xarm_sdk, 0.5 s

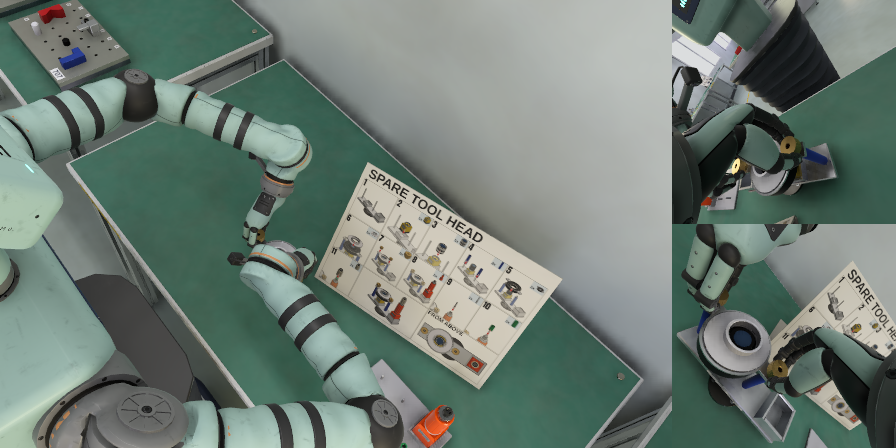R 424 -63 133, -1 2 -100, 99 17 -1, 19, tips 12 23 105, 21 54 106, 5 54 105. L 423 61 133, 0 -1 -100, 92 39 -1, 19, tips 13 -22 104, 20 -54 105, 5 -54 105. Base. Camera 88 -429 1080, 42 36 -83, 75 -65 10
right.set_servo_cartesian([423.5, -62.8, 133.3, -179.6, -1.1, 99.7])
right.set_gripper_position(200)
right.move_thumb(12.0, 22.9, 104.6)
right.move_index(20.8, 54.4, 105.5)
right.move_middle(4.8, 54.5, 104.8)
left.set_servo_cartesian([422.6, 61.1, 133.0, -179.5, 0.4, 113.2])
left.set_gripper_position(204)
left.move_thumb(13.1, -22.2, 104.3)
left.move_index(19.9, -54.5, 105.3)
left.move_middle(4.9, -53.9, 104.7)
base.move(0.0, 0.0, 0.0)

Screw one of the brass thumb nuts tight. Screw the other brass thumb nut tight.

right.set_servo_cartesian([424.4, -63.1, 133.5, -180.1, 0.0, 66.4])
right.set_gripper_position(46)
right.move_thumb(13.6, 34.2, 101.7)
right.move_index(19.2, 47.6, 103.7)
right.move_middle(5.1, 50.5, 103.5)
left.set_servo_cartesian([422.2, 61.3, 132.5, -180.0, 0.0, 80.4])
left.set_gripper_position(48)
left.move_thumb(13.2, -33.3, 101.5)
left.move_index(19.5, -49.2, 104.3)
left.move_middle(5.0, -49.6, 103.0)
base.move(-0.1, 0.1, 0.0)
